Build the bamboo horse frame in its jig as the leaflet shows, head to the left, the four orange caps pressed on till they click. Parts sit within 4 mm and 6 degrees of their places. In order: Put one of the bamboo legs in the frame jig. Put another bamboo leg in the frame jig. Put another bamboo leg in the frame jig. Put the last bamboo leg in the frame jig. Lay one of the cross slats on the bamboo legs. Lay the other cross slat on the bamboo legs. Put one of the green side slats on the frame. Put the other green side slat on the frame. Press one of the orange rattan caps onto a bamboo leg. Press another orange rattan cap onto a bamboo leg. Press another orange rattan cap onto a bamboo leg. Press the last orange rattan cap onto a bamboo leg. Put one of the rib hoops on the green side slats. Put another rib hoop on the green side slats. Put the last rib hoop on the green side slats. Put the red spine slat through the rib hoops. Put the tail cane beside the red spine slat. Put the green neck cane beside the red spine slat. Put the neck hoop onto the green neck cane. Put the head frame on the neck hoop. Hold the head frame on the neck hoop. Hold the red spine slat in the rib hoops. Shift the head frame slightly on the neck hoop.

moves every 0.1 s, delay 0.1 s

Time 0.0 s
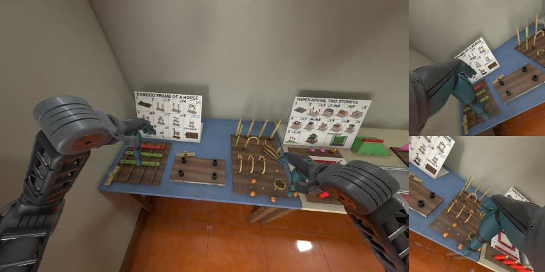C550 R570612298500600501509499600096t515488623i521606624m504606625r487607622e621617222 L452589311500600500491500400096t515512623i521394624m504394625r487393622e389603263

hold
B504500506
B512500521
B523500540
B531499553
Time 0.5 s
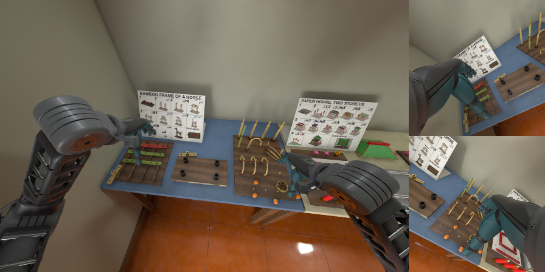C550 R571608302500600500509500600096t515488623i521606624m504606625r487607622e622612224 L453585316500600500491500400096t515512623i521394624m504394625r487393622e390598269

B533498555
B527498545
B516498527
hold
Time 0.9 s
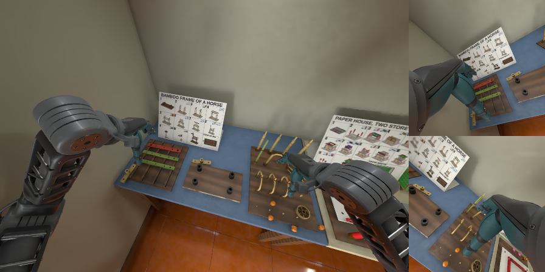C549 R569609302500600501508499600096t515488623i521606624m504606625r487607622e621615224 L452586315500600500492500400096t515512623i521394624m504394625r487393622e389601266

hold
hold
hold
hold
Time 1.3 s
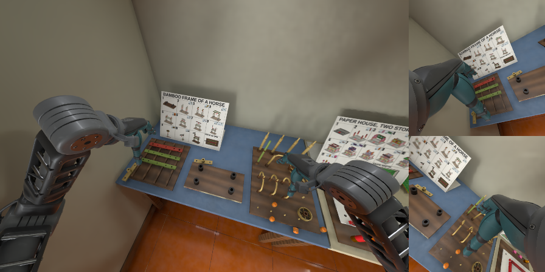C549 R570613302500600500509500600096t515488623i521606624m504606625r487607622e621618227 L453590315500600500491500400096t515512623i521394624m504394625r487393622e389604267

hold
hold
hold
hold
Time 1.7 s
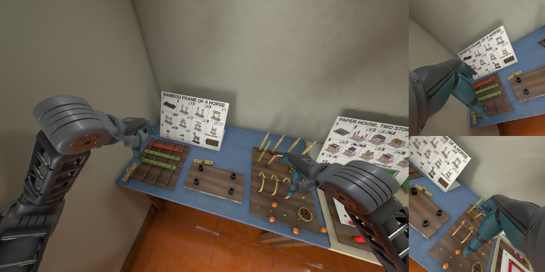C549 R570613302500600501509499600096t515488623i521606624m504606625r487607622e621618226 L453590316500600500491500400096t515512623i521394624m504394625r487393622e389604267

hold
Li501500500r500511501
Li502500500m501500500r500542494
Lm502500500r502564467
Li502500500r503553448
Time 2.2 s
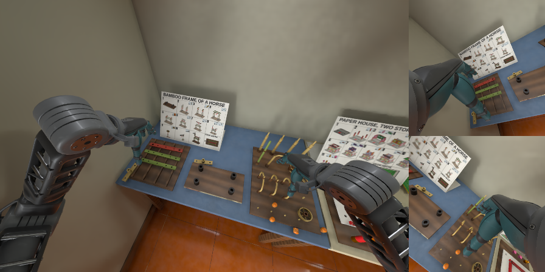C549 R570613302500600501509499600096t515488623i521606624m504606625r487607622e621618226 L453590316500600500491500400096t515512623i523395624m505394625r488435615e389604267

Lr503526454
Lr501503475
Lr500500492
Lr500500496
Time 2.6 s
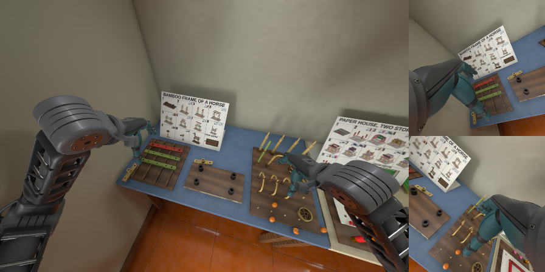C549 R570613302500600501509499600096t515488623i521606624m504606625r487607622e621618226 L453590316500600500491500400096t515512623i524395624m506394625r490460569e389604267

Lr500500498
Ri501500500r500489501
Ri502500500m501500500r500458494
Rm502500500r502436467
Ri502500500r503447447
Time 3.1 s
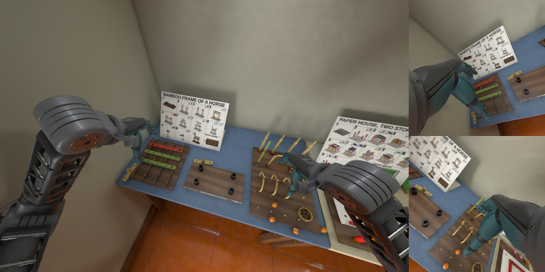C549 R570613302500600501509499600096t515488623i522605624m504606625r487592623e621618226 L453590316500600500491500400096t515512623i524395624m506394625r490460566e389604267

Rr502475456
Rr501495477
Rr500499493
Rt500501500i500499500m500499500r500500495 Lt500499500i500501500m500501500
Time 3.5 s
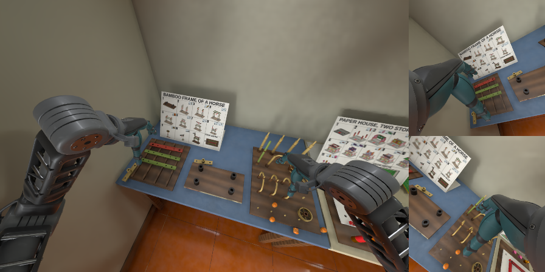C549 R570613302500600501509499600096t515488623i524605624m506606625r490540571e621618226 L453590316500600500491500400096t515512623i524395624m506394625r490460566e389604267

R501501505t500512501i500485501m500488500r500501496 L501502503500503500500t500488501i500515501m500512500e496498498
R503502513 L502505509500509500500i500515501e490493495
R505504526500499500500t500515501i500487500m500488500 L504509517500517500500t500486501i500513500m500512500e483490491
R507505538500498500500t500512500i500489500m500488500 L505513524500524500500t500489500i500511500m500512500e484490491
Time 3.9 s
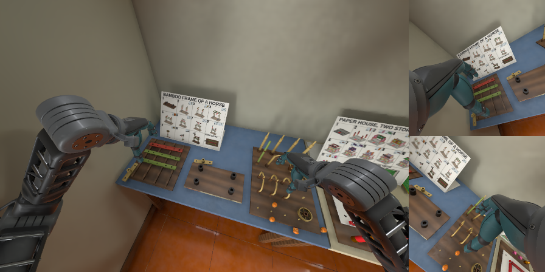C549 R571613306500600501508499600080t515499624i524592625m506596625r490540566e620618229 L453591318499600500483500401080t515501624i524409625m506404625r490460566e386602265

R510507548500498500500t500513500i500488500m500488500 L507516529500528500500t500488500i500512500m500512500e491498494
R511507553500498500500t500513500i500488500m500488500 L508518531500530499500t500487500i500512500m500512500
R512508555500498500500t500512500i500488500m501488500 L509519532500531499500t500488500i500511500m500512500
R511508555500498500500t500510500i500488500m501488500 L508519532501532499500t500489500i500505500m500511500
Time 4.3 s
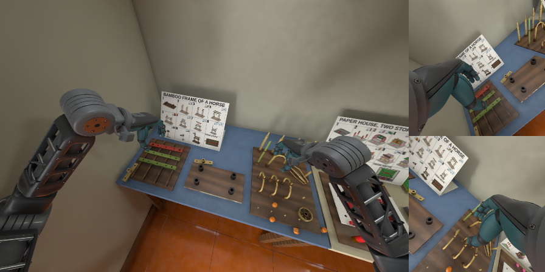C549 R575616322500600500506500600054t515512624i524580625m506583625r490540566e617617236 L456597328499600499451499413056t515489624i524420625m506417625r490460566e385601264

R511508555500498500500t500509500i500495500m500488500 L508518531501532500500t500498500i500504500m500505500
R511507555501498500500t500508500i500495500m500495500 L508518531501531500500t500498500m500504500
R512507556501498499500t500503500m500495500 L509517530500530500500t500499500i500502500
R512508556501498499500t500503500 L508516527500528499500t501489498i499506499m500506498r500500498
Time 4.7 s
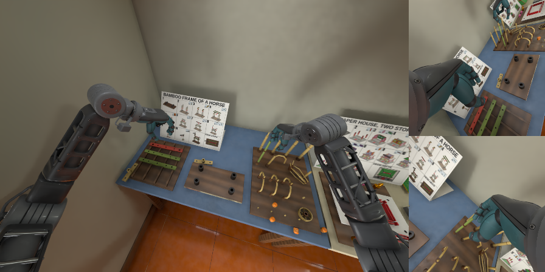C549 R580619347499600499503501600030t515524624i524569625m506570625r490540566e607612251 L460605342499600500416499446040t515481624i524427625m506427625r490460566e394602271

R511510554501498500500t500506499i499496499m500495499r500500499 L506513521500522500500t500496499i500502499m500502499r500500499
R510514550501498500500t500501500i500499500m500499500r500501500 L503509514501515500500t499500500i500499500m500499500r500501500
R508519538r500501500 L502505508501508500500t499504501r500500501
R505523523501499500500t500498500r500500501 L501503504500504500500
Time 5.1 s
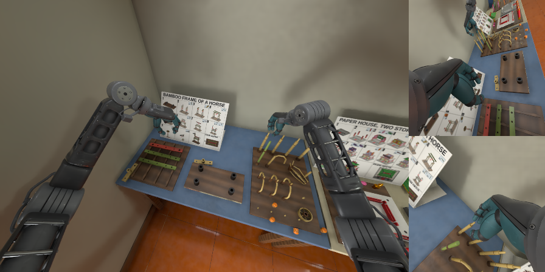C549 R584623366499600499501501600022t515528624i523566625m506566625r490540566e600607260 L462609349500600500405500470031t515476623i523430625m506430624r490460565e400601275

R502521510t500499500i500501500
R501515503 L500500500
R500508501
hold
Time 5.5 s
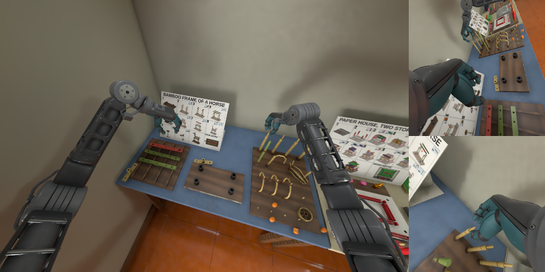C549 R585630372499600499500501600025t515526624i524567625m507567625r490540567e596606262 L462610350500600500404500474036t515479624i524428625m506428625r490460566e402600276

R500501500
hold
hold
R500501500
R501506500
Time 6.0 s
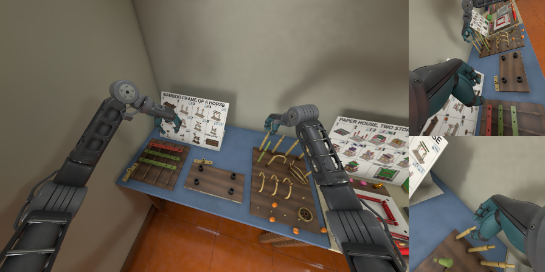C549 R585631372499600500500500600026t515526624i524567625m507567625r490540567e596607262 L462610350500600500404500474036t515479624i524428625m506428625r490460566e402600276

R502512500
R503519500
R503523501501501500500
R502525501
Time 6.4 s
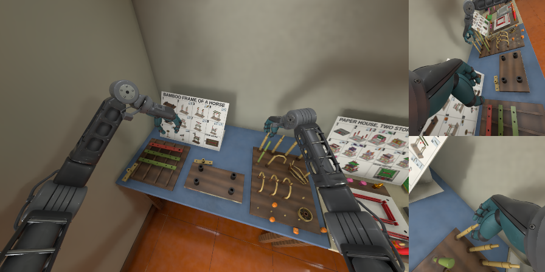C549 R586637372499600500500500600026t515526624i524567625m507567625r490540567e596608261 L462610350500600500404500474036t515479624i524428625m506428625r490460566e402600276

R501524500
R500520500
R499513500
R499507500
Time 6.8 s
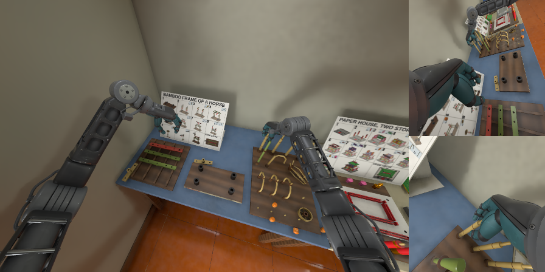C549 R587646372499600500501500600026t515526624i524567625m507567625r490540567e595612260 L462610350500600500404500474036t515479624i524428625m506428625r490460566e402600276

hold
hold
Rt500504500i500495500m500495500
hold
Rt500504500i500495500m500495500
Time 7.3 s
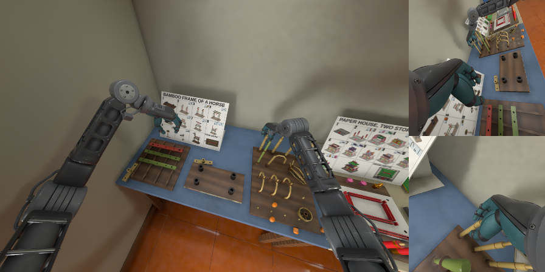C549 R587647372500600501501499600024t515527624i524567625m507566625r490540567e595613259 L462610350500600500404500474036t515479624i524428625m506428625r490460566e402600276

Rt500504500i500495500m500494500
Ri500495500m500495500
Rt500504500i500495500m500494500
Rt500504500i500495500m500494500
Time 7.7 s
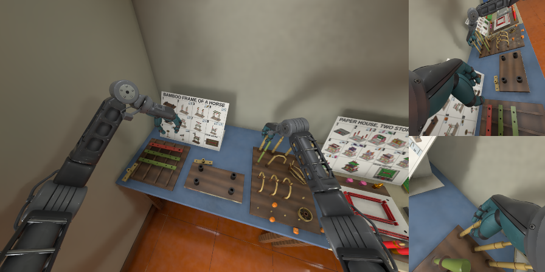C549 R587647372500600501501499600012t515532624i524560626m507559626r490540567e595613259 L462610350500600500404500474036t515479624i524428625m506428625r490460566e402600276

Rt500502500i500495500m500497500
Rt500499500i500494500m500500499
Rt500503499i500498499m500497498
Rt500506498m499495498r500500498
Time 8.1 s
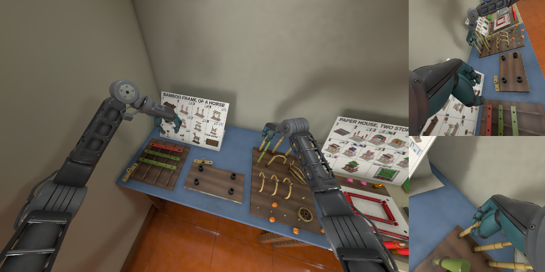C549 R587647372500600501501499600008t515532625i524554626m507556626r490540567e595613259 L462610350500600500404500474036t515479624i524428625m506428625r490460566e402600276

Rr500500497
hold
Rt500505499m500497499r500500497
R500495500
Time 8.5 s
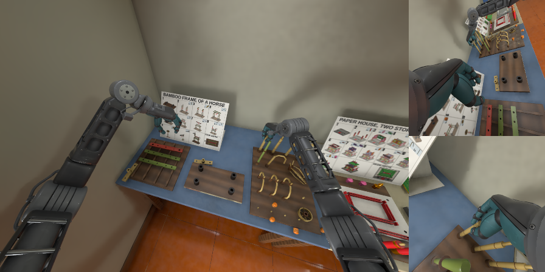C549 R587647372500600501501499600006t516533624i524554625m506555626r490540564e595613259 L462610350500600500404500474036t515479624i524428625m506428625r490460566e402600276

R500486500r500501498
R499473500
R495460499
R483458494
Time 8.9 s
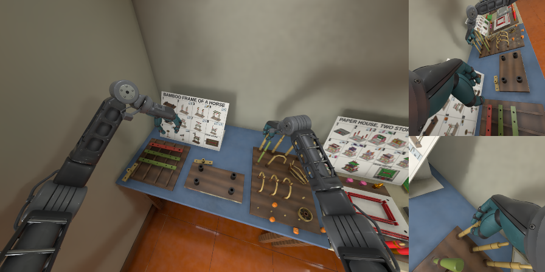C549 R586640372500600501501499600006t516533624i524554625m506556626r490541561e596610261 L462610350500600500404500474036t515479624i524428625m506428625r490460566e402600276

R466468488
R451483482e496506499
R445492480e493509499
R444495480e490509500
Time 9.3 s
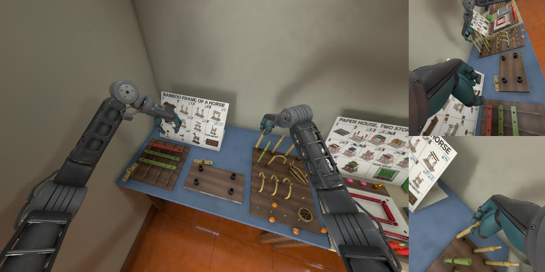C549 R571628367500600501501499600006t516534624i524554625m506556626r490541561e594611260 L462610350500600500404500474036t515479624i524428625m506428625r490460566e401600276

R445495480500500500500
R444494480
R444495480
R444495480
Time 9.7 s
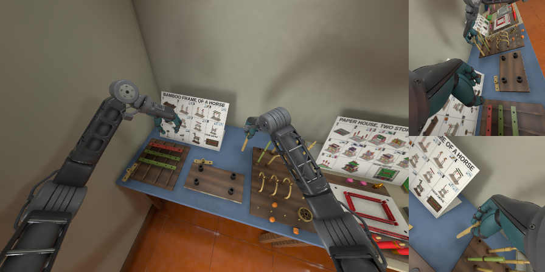C549 R549626359500600501501499600006t516534624i524554625m506556626r490541561e588615261 L462610350500600500404500474036t515479624i524428625m506428625r490460566e402600276

R444495481
R444495480500500500500t498505499m500496498r500500499
R444494480e478496509
R444495480e486485513
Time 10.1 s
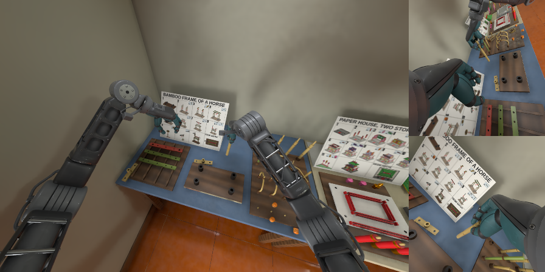C549 R529625352500600501501499600006t516534624i524554625m506556626r490541561e581616263 L462610350500600500404500474036t515479624i524428625m506428625r490460566e402600276

R445495481e486482514
R447499481e478490511
R449506482
R460515486
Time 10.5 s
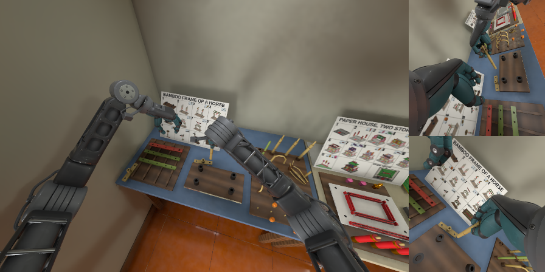C549 R507623344500600501501499600006t515534625i524554625m507556626r490541561e573611268 L462610351500600500404500474036t515479624i524428625m506428625r490460566e402600276

R478524492
R493524497
R499518499
R499509500
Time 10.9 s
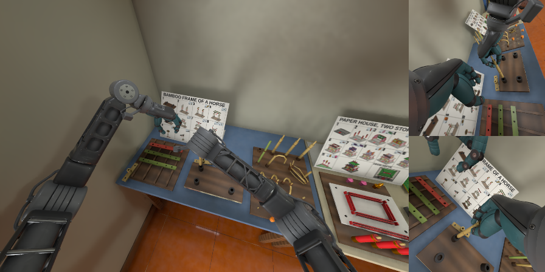C549 R498631341500600500502500600006t515534625i524554625m507556626r490541561e568614267 L464608352500600500403500475036t515479624i524428625m506428625r490460566e403599278

R500505500
R500502500
R500501500501500500500
hold
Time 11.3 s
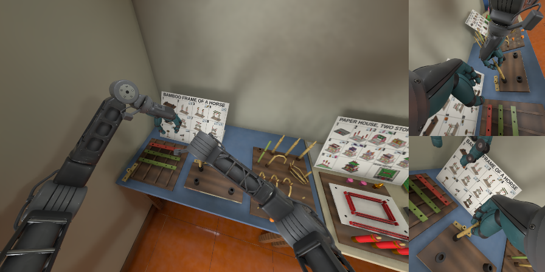C549 R498633341500600500502500600006t515534625i524554625m507556626r490541561e568614267 L464608352500600500403500475036t515479624i524428625m506428625r490460566e403599278

R500500500
hold
hold
R501501502
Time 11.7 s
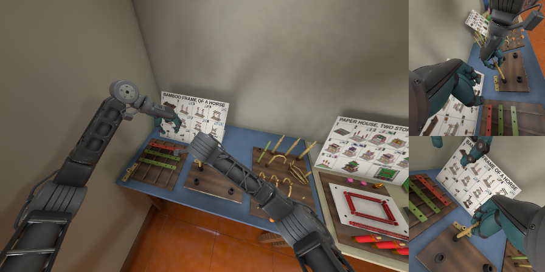C549 R498633341500600501502499600006t515534625i524554625m507556626r490541561e569614267 L464608352500600500403500475036t515479624i524428625m506428625r490460566e403599278

R502503503
R502505502
R502505501
R501504501
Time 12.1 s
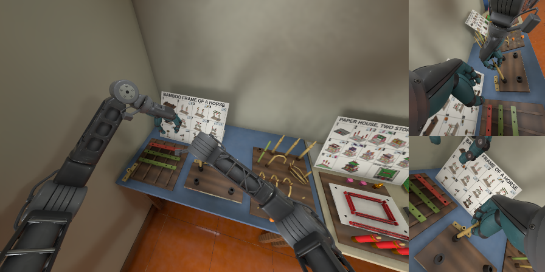C549 R499634342500600501502499600006t515534625i524554625m507556626r490541561e569615266 L464608352500600500403500475036t515479624i524428625m506428625r490460566e403599278

R500504501
R500504500t500505498
R500504499
R500504500
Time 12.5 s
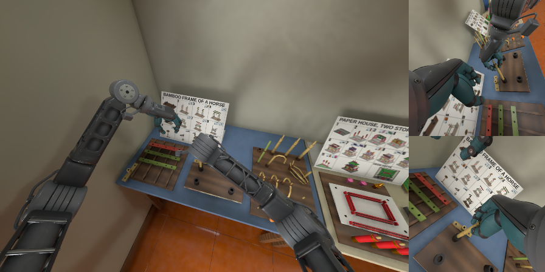C549 R499636342500600501502499600006t515534624i524554625m507556626r490541561e569616266 L464608352500600500403500475036t515479624i524428625m506428625r490460566e403599278

R499504500
R499505500
R499505500
R499506501
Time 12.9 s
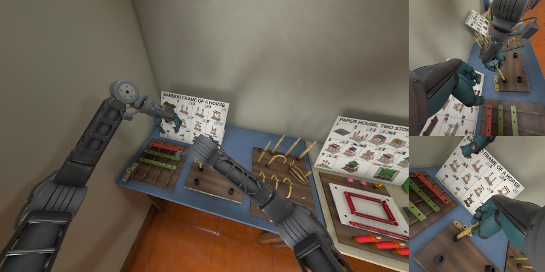C549 R499638342500600501502499600006t515534624i524554625m507556626r490541561e569616266 L464608352500600500403500475036t515479624i524428625m506428625r490460566e403599278

R498506501
R498506500
R499506500
R500506500
